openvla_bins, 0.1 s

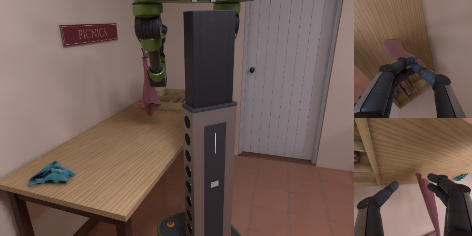R 112 -244 2025, -61 78 14, 7 23 -97, 59, tips 0 -39 146, 12 38 146, -12 37 147. L -220 -427 1848, -29 79 53, -64 -58 51, 0, tips 0 5 144, 12 -4 147, -12 0 145. Base. Camera 726, -3 -94 -34

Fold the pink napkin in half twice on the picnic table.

128 128 128 128 128 128 120 128 128 128 128 128 128 128 128 128 128 128 128 128 128 128 0 128 128 128 128 128 128 128 128 128 128 128 128
